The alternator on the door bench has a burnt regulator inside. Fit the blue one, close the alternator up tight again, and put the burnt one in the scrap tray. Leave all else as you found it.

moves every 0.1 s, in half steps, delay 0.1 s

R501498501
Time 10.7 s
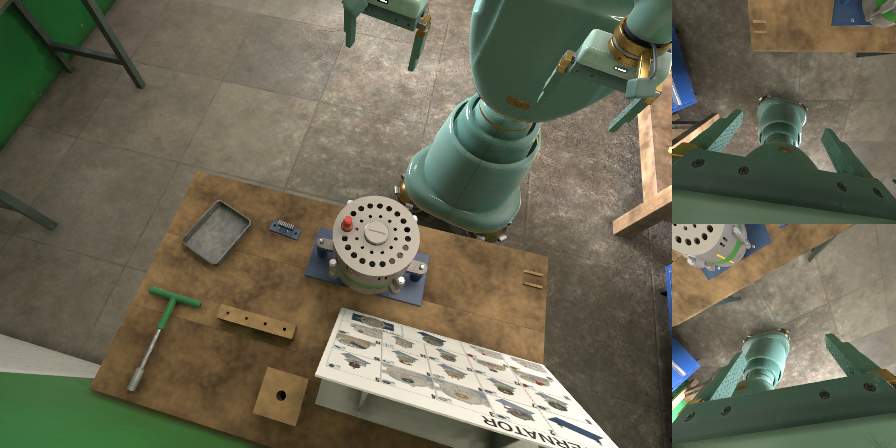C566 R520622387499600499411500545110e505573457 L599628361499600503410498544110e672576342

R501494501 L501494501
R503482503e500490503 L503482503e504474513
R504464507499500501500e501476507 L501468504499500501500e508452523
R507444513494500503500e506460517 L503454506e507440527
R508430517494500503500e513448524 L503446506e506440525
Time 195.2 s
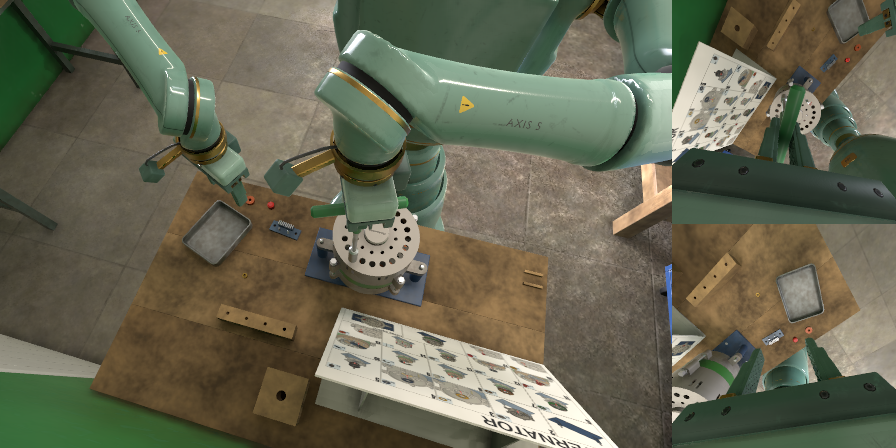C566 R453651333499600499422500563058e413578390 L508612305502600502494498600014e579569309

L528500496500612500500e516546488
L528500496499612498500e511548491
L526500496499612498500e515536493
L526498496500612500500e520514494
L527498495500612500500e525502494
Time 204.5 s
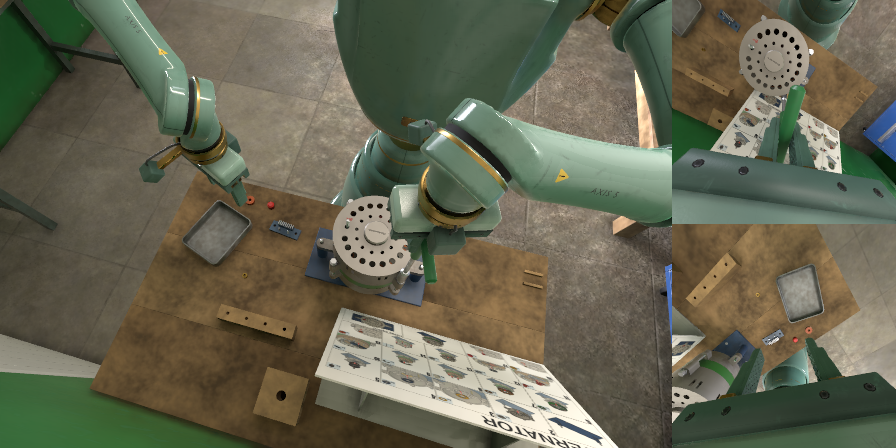C566 R453651333499600499422500563058e413578390 L534622296501600498600499496014e600586303

L501498502500612500500e494514502
L501498502500606500500e500498500
L501498502498594501500e500496500
L501498502500576500500e500496500
L501498502500556500500
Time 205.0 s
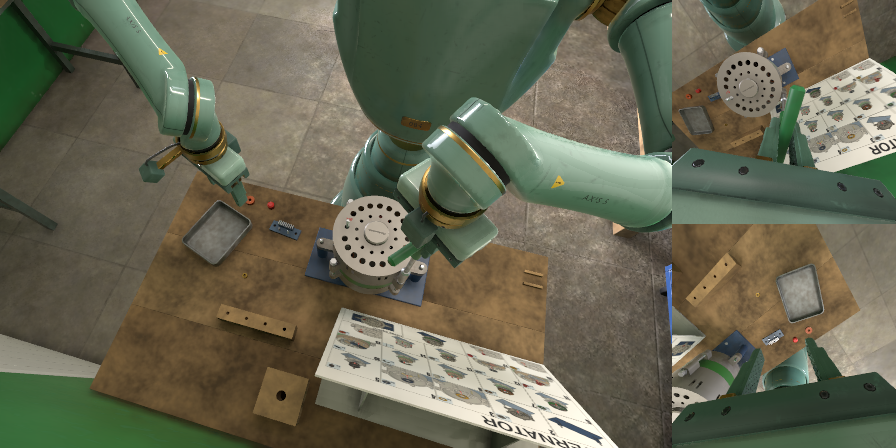C566 R453651333499600499422500563058e413578390 L532622293499600497553499415014e599590303

L500498500500538500500e500496500
hold
hold
L501498502500500500500
hold
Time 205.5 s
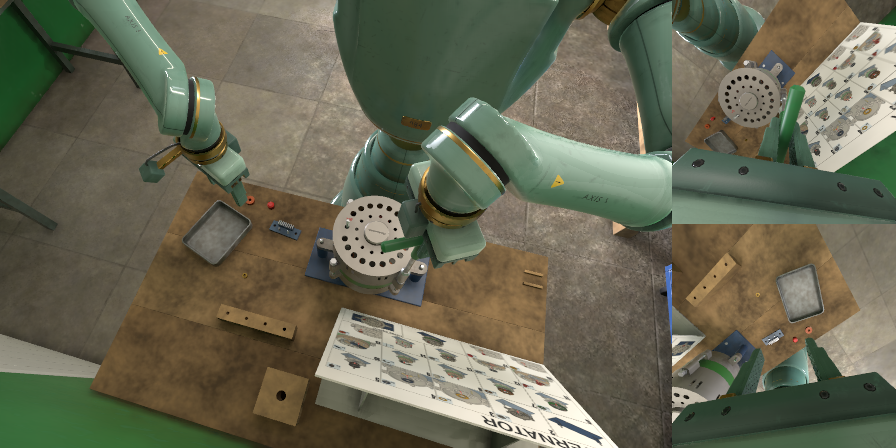C566 R453651333499600499422500563058e413578390 L531622293498600498526499403014e599589303

hold
L501500502
L499502503
L498506501
L500508500
L503508501500484500500
L501504502500442500500
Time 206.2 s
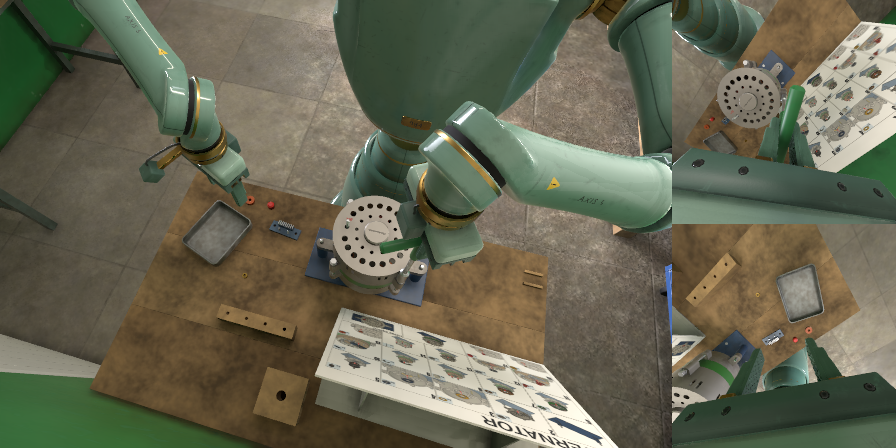C566 R453651333499600499422500563058e413578390 L531623293498600498526498403014e599590303

L499498503500404500500
L499496503500388500500
L501496502500388500500
L500496500500386500500
L500496500500386500500
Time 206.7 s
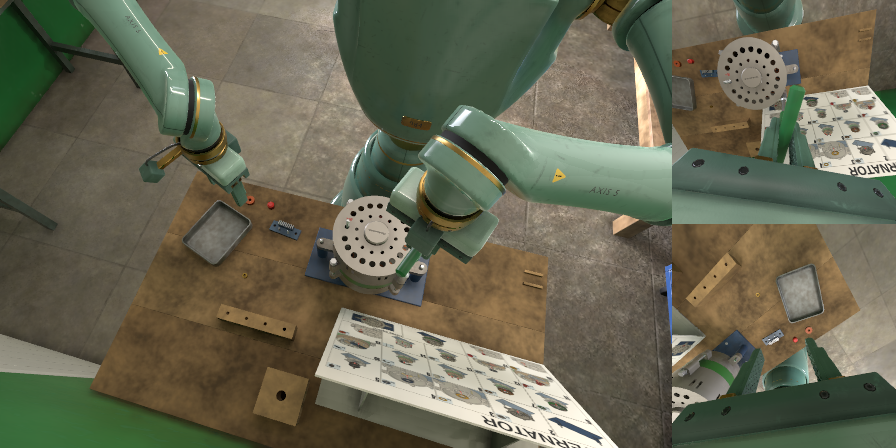C566 R453651333499600499422500563058e413578390 L533624294500600497586498450014e602582303

L500496500500388500500e504464502
L500496500500386500500
L500496500500386500500
L500496500500386500500
L499496503499386498500
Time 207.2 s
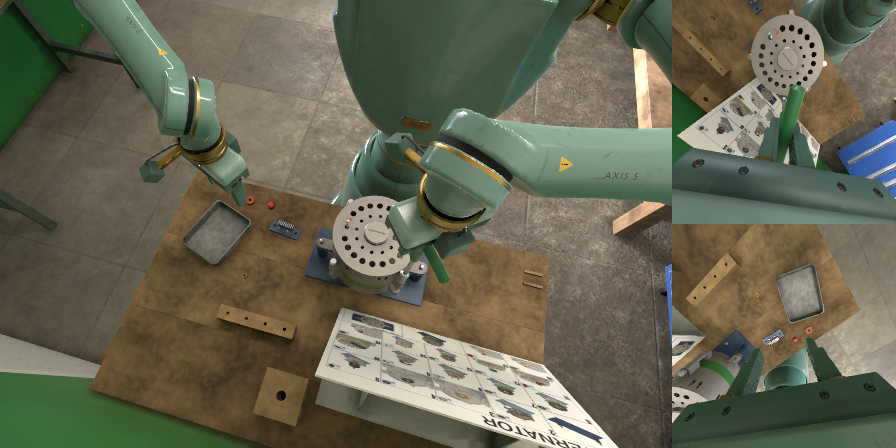C566 R453651333499600499422500563058e413578390 L533624297502600499587498548014e603572304

L498496501499386498500
L498496501500386500500
L500496500500386500500
L501496502500386500500
L502496499500388500500
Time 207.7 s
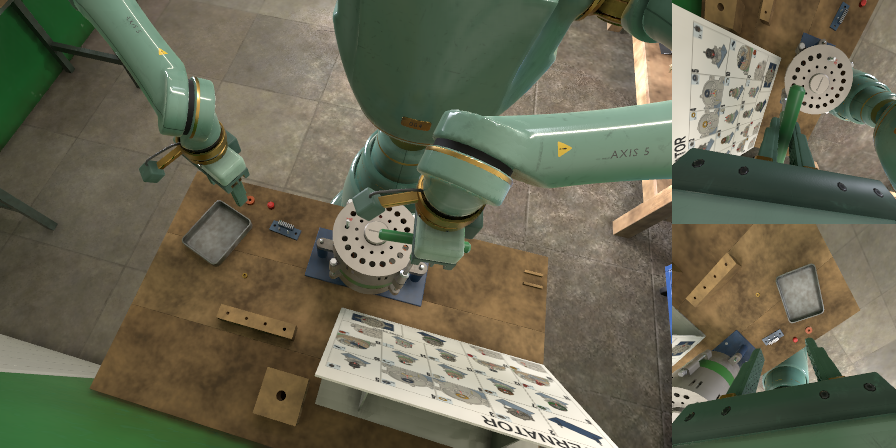C566 R453651333499600499422500563058e413578390 L530624299503600502503498600014e601561307

L502496499500388500500
L501496502499386498500
L501496502499386498500
L501496502499386498500
L503496501500386500500e492482510
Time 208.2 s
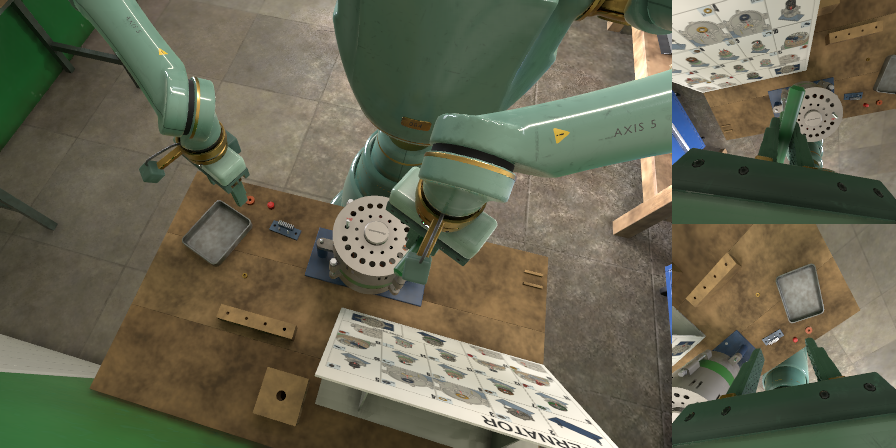C566 R453651333499600499422500563058e413578390 L527624298500600503416498554014e598550311

L503496501500386500500e498492504
L503496501500388500500e500498500
L503496501499386498500e498498501
L501498502499386498500
L501496502500402500500
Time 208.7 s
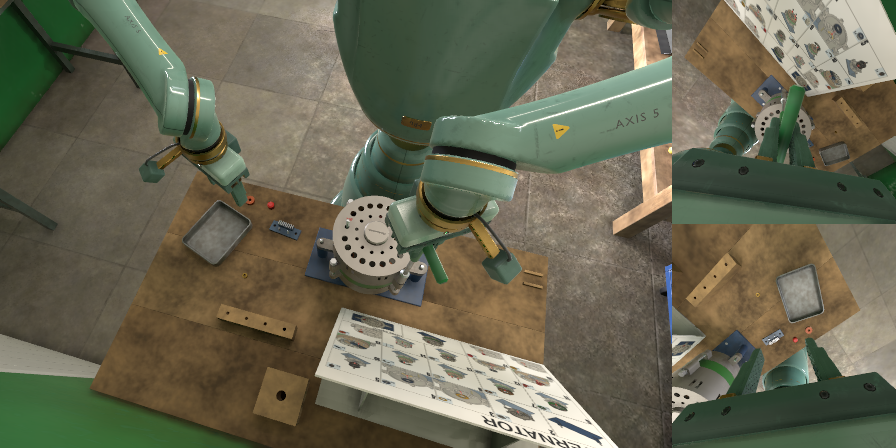C566 R453651333499600499422500563058e413578390 L527623294497600502410498456014e597548313

L501490502500444500500
L501486502
L501486502500510500500
L500492500500550500500
L500496500500590500500
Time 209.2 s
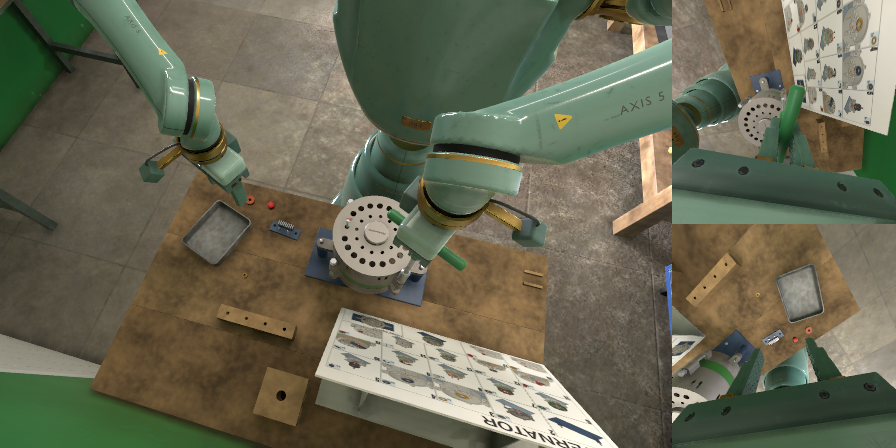C566 R453651333499600499422500563058e413578390 L528622293497600500436498423014e596544315

L500500500500610500500
L501500502500614500500
L501498502500612500500
L501498502500614500500
L501498502500612500500
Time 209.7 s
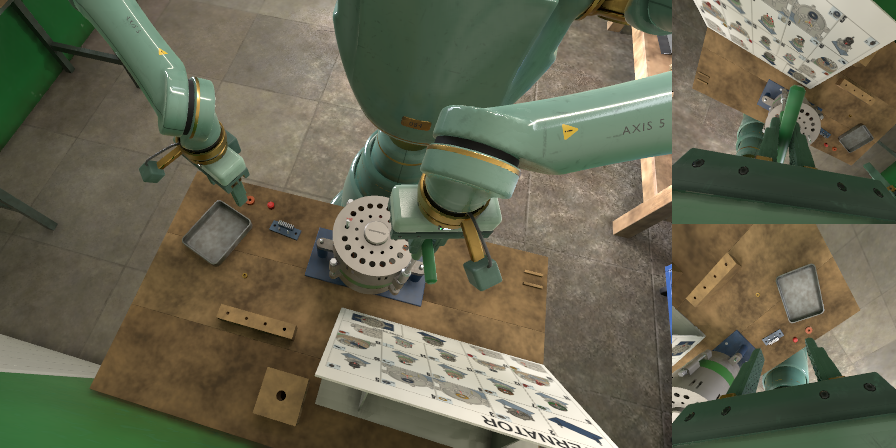C566 R453651333499600499422500563058e413578390 L527621296498600503400498506014e600554309

L499498503500612500500
L498498501500614500500
L499500503500614500500
L501500502500614500500
L499500503500612500500
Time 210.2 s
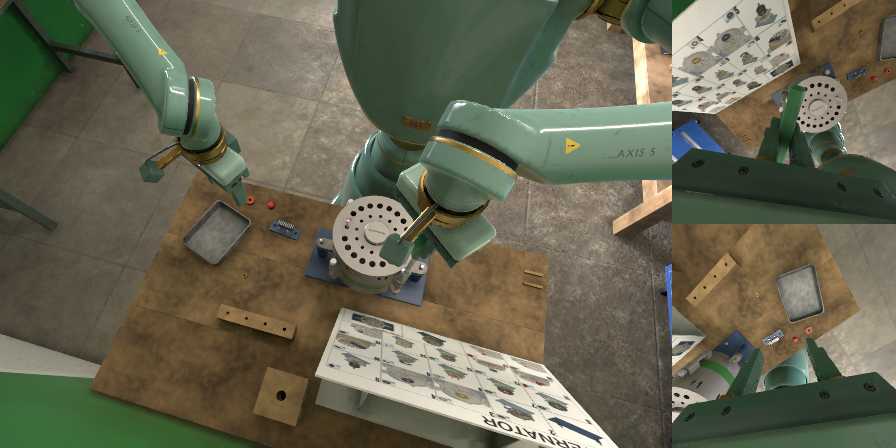C566 R453651333499600499422500563058e413578390 L529621299501600503454498589014e602565306

L498498501500612500500
L498500501498614501500
L501500502498614501500
L502500503500614500500
L501498502500612500500
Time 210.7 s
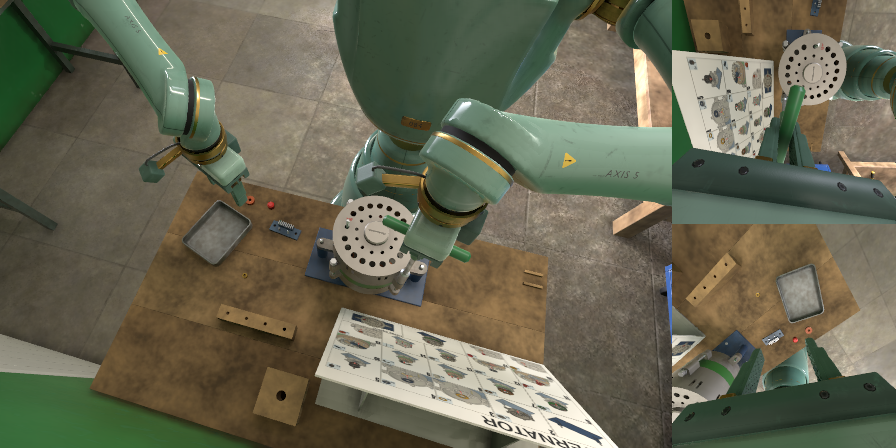C566 R453651333499600499422500563058e413578390 L532621299503600500552499585014e602576304

L499498503500614500500
L501498502500614500500
L501498502498614501500
L501500502498614501500
L501500502500612500500
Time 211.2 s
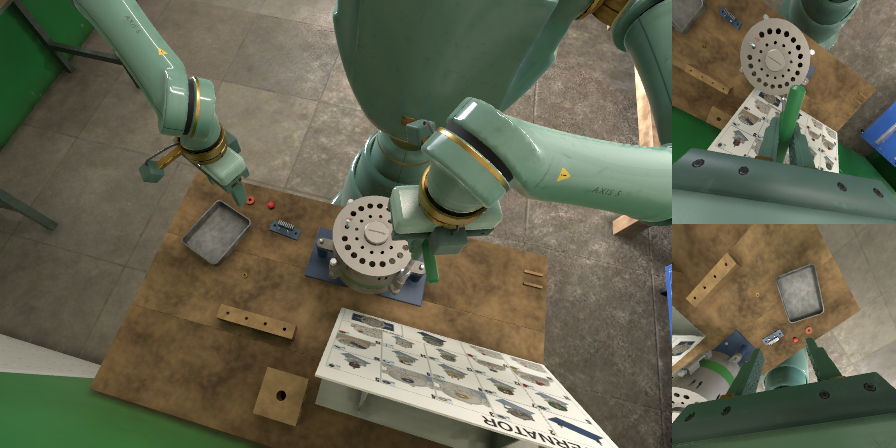C566 R453651333499600499422500563058e413578390 L534621296501600498600499499014e600586303

L501498502499614498500e494518502
L501498502500610500500e500500500
L503498501500596500500e500498500
L502498499500580500500e500500500
L500498500500560500500
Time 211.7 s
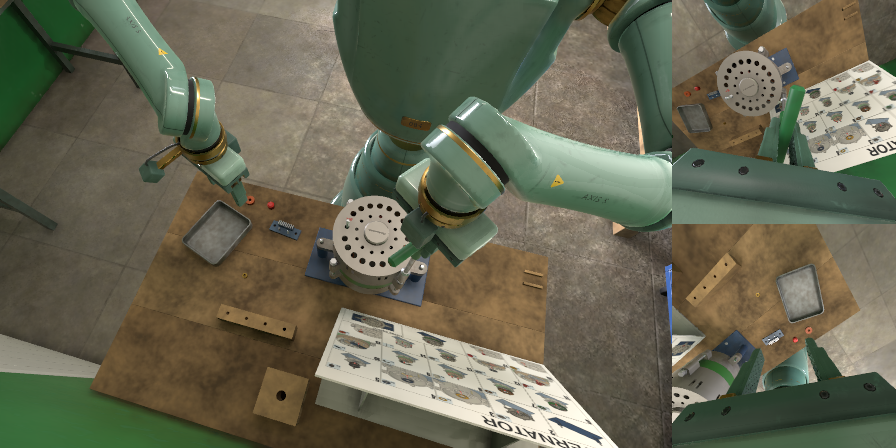C566 R453651333499600499422500563058e413578390 L532621293499600497555498417014e599590303

L501498502500540500500e500498500
L501498502500520500500
hold
L501498502500502500500
hold
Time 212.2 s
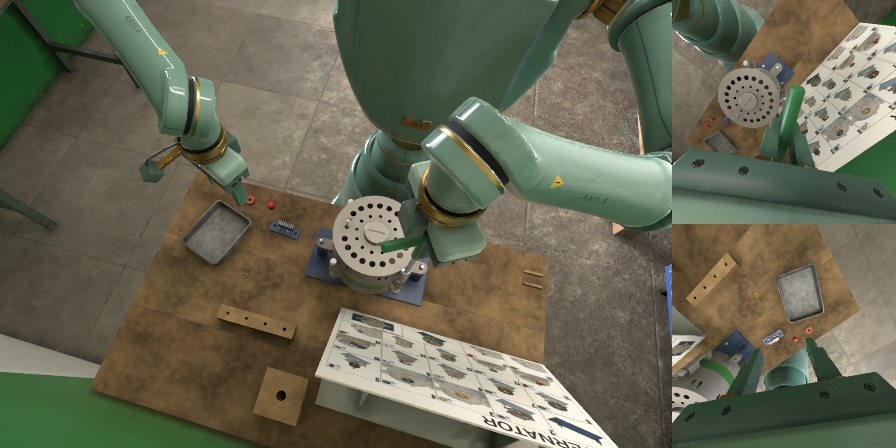C566 R453651333499600499422500563058e413578390 L531621293498600498526498403014e599590303

hold
hold
L500500500
L498504501
L498508501
L499508503498490501500
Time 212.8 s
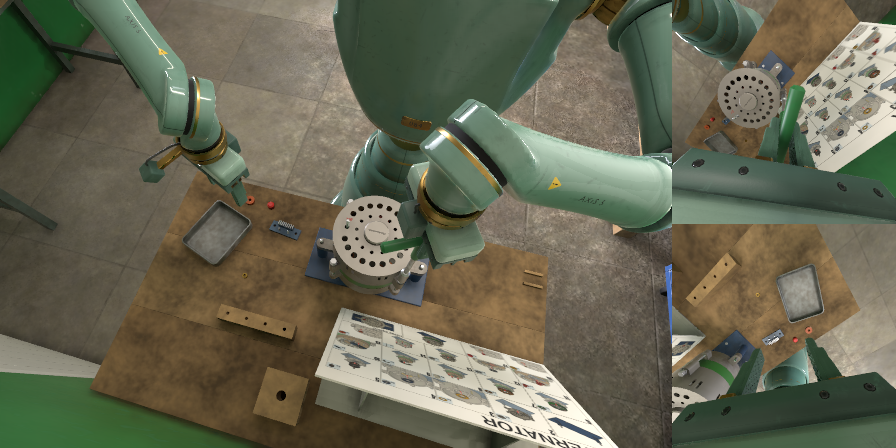C566 R453651333499600499422500563058e413578390 L531622293498600498525498403014e599590303

L501504502498450501500
L501500502501408502500
L498498501501390502500
L498496501500388500500
L498496501500386500500
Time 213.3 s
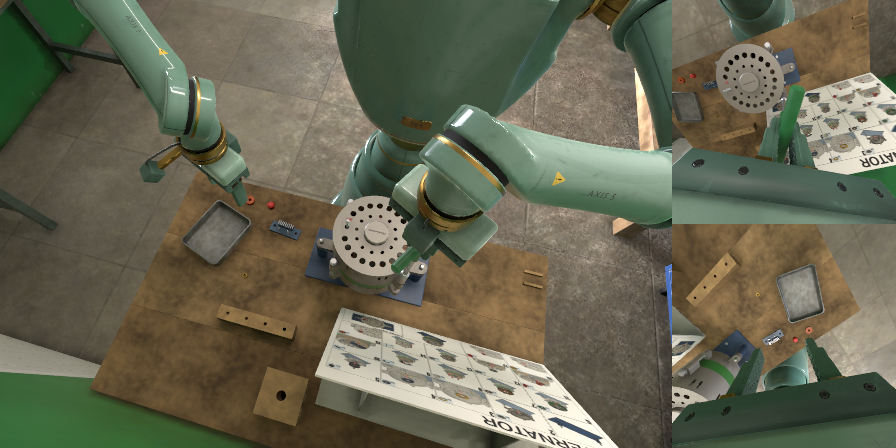C566 R453651333499600499422500563058e413578390 L533624294500600497578498438014e601586303

L500496500500386500500
L500496500500386500500
L498496501500386500500
L498496501500388500500
L498496501498388501500
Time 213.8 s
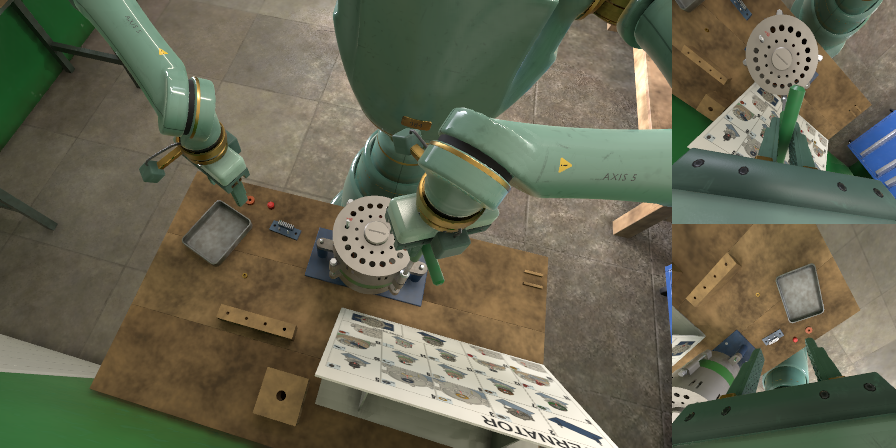C566 R453651333499600499422500563058e413578390 L533624297503600499594498535014e602574304

L498496501498386501500
L498496501500386500500
L500496500500386500500
L500496500498386501500
L500496500498386501500
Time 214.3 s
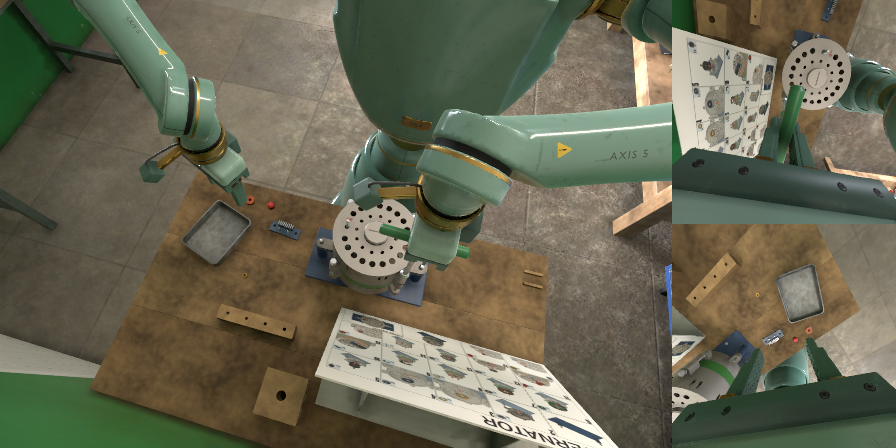C566 R453651333499600499422500563058e413578390 L531623299503600502518498598014e601563306

L500496500498386501500
L500496500500386500500
L500496500500386500500
L500496500498388501500
L501496502498388501500e487466517
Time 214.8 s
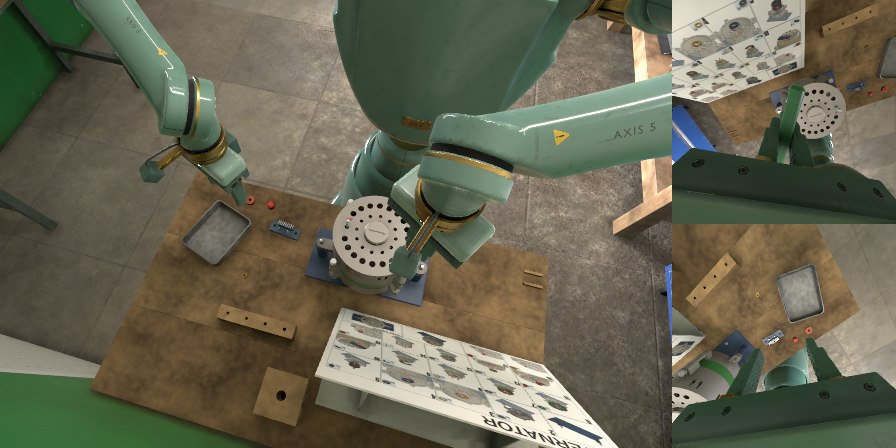C566 R453651333499600499422500563058e413578390 L527623298500600504425498566014e599552310

L501496502498386501500e491478513
L501496502500386500500e494490506
L501496502500386500500e500500500
L503498501500386500500e501504497
L503498501501386502500
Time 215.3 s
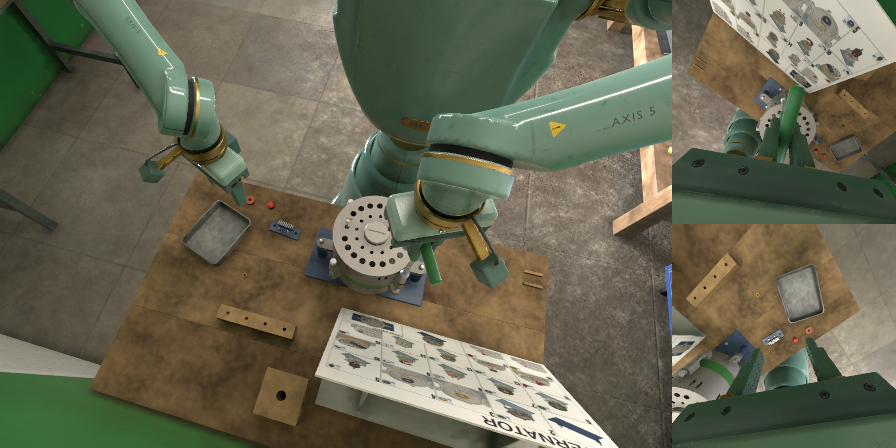C566 R453651333499600499422500563058e413578390 L527623295498600502405499469014e597548313

L501496502501398502500
L500492504500436500500
L500488504
L500486504500502500500
L501490502500542500500
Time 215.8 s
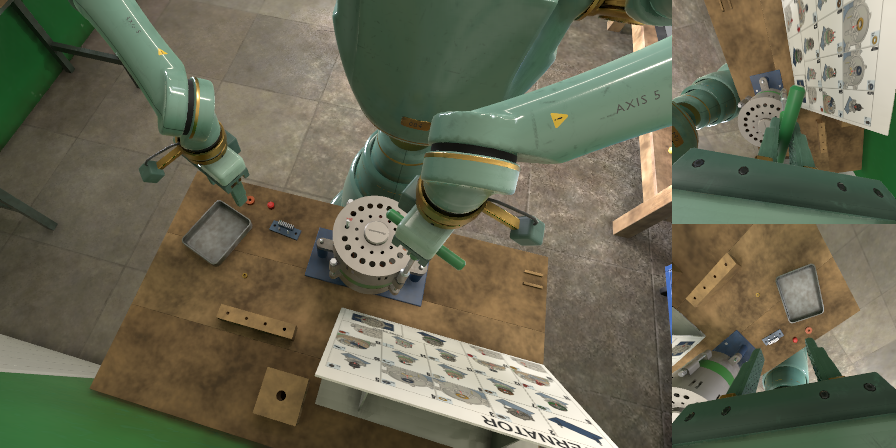C566 R453651333499600499422500563058e413578390 L528622293497600500437498422014e595543315

L500496500500584500500
L500498500500608500500
L502498499500614500500
L500498500500614500500
L501498502500614500500
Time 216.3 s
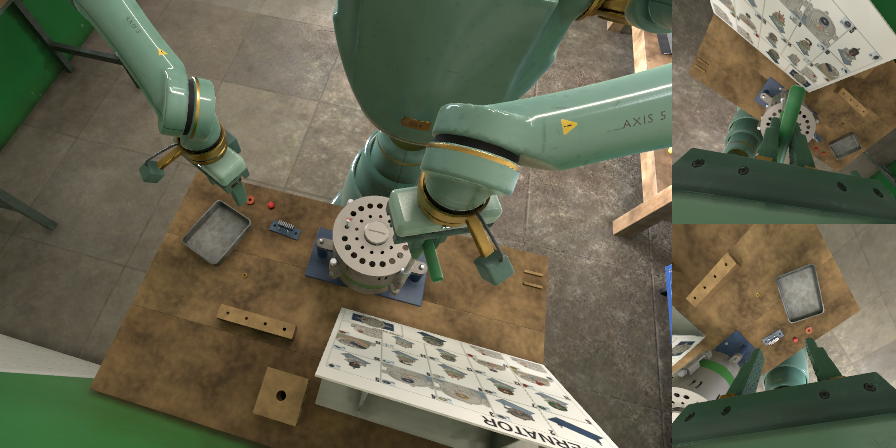C566 R453651333499600499422500563058e413578390 L527621296498600502400498491014e599551311

L498498501500614500500
L500500500500612500500
L500500500500612500500
L500498500500612500500
L498498501500614500500
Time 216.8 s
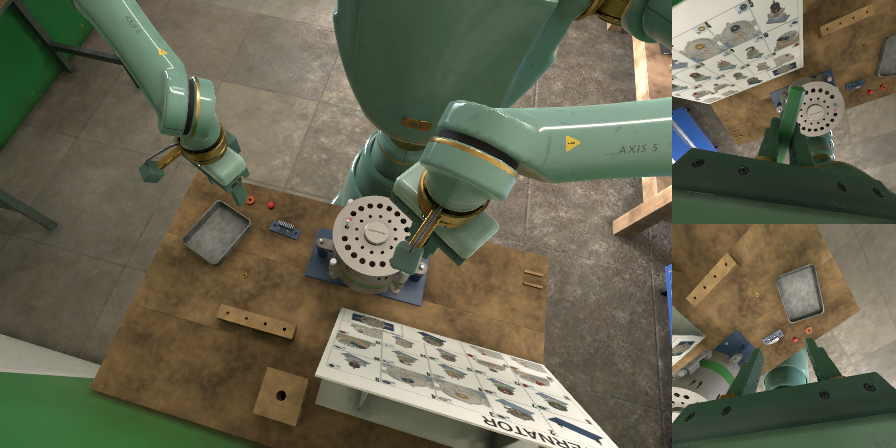C566 R453651333499600499422500563058e413578390 L528621298501600503441498581014e602562306

L501498502498614501500
L499500503498614501500
L499498503500614500500
L501498502499612498500
L501500502498614501500
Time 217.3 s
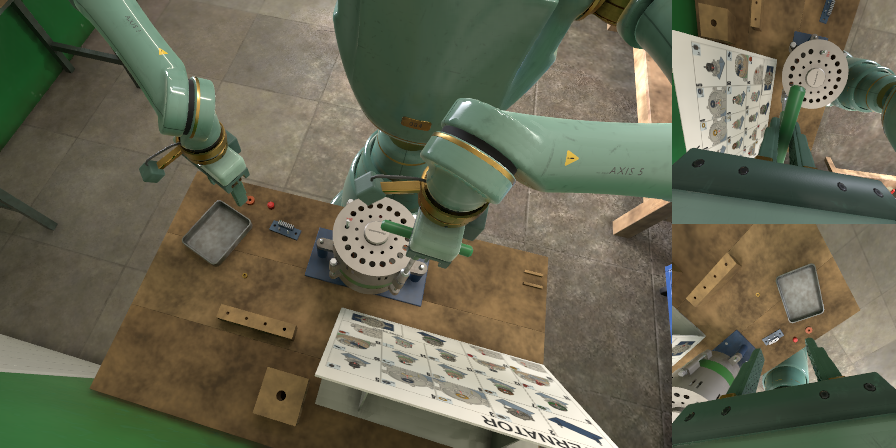C566 R453651333499600499422500563058e413578390 L531621299503600501539498592014e602573304

L501500502498614501500
L501500502500614500500
L499498503499614498500
L499498503500612500500
L501498502500614500500
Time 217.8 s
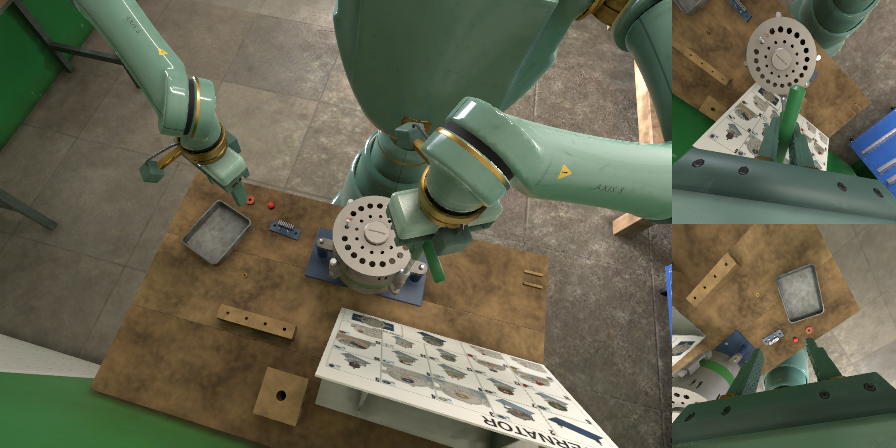C566 R453651333499600499422500563058e413578390 L533621296502600498599498514014e601583303

L503498501500614500500
L501498502498612501500e494520502
L501500502498612501500e500502500
L501500502500600500500
L500498500500584500500e496504500
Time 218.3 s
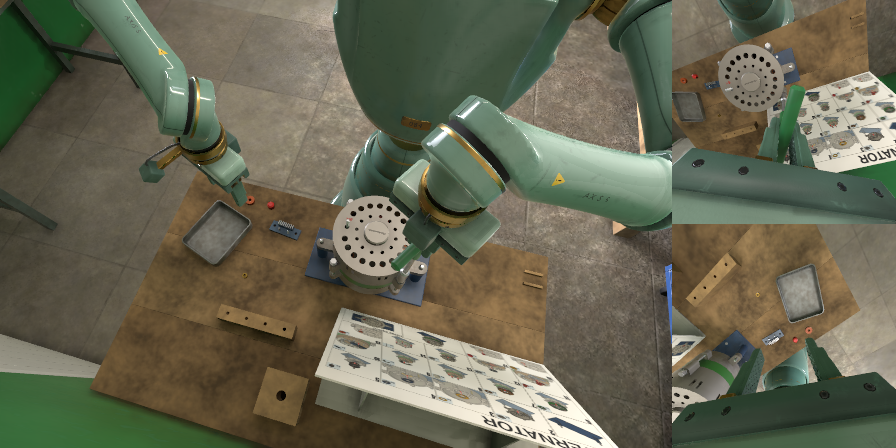C566 R453651333499600499422500563058e413578390 L532621293499600497564498423014e599589303

L500498500500564500500e500498500
L501498502500544500500e504492500
L502498503500524500500
L501498502
hold
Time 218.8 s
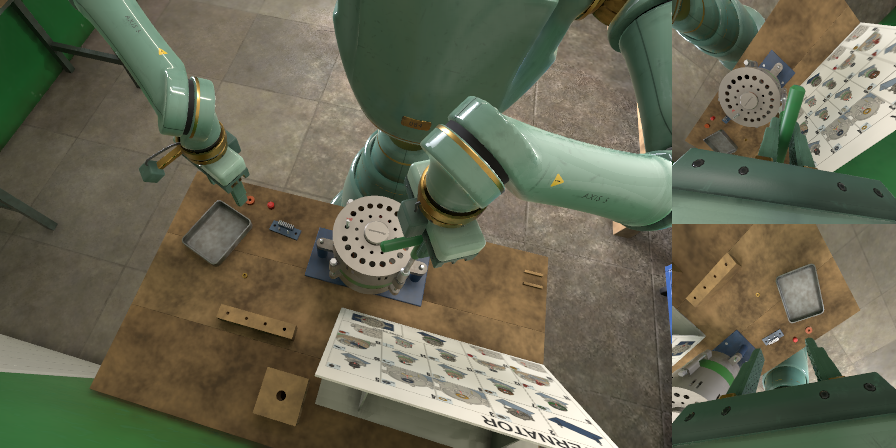C566 R453651333499600499422500563058e413578390 L531621293498600498526498403014e599589303

L500498500500500500500
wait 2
L501500502
L501502502
L501504502
L501508502
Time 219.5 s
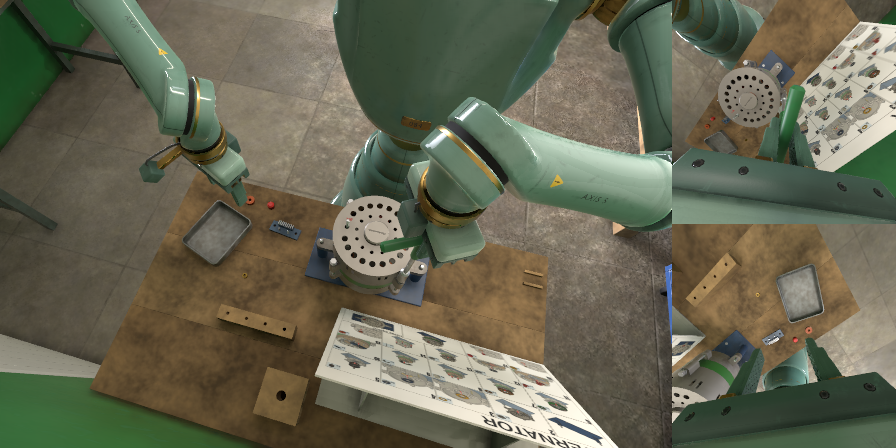C566 R453651333499600499422500563058e413578390 L531622293498600498526498403014e599589303

L500506500500480500500
L500502500500436500500
L501498502501402502500
L501498502498390501500
L499496503500388500500
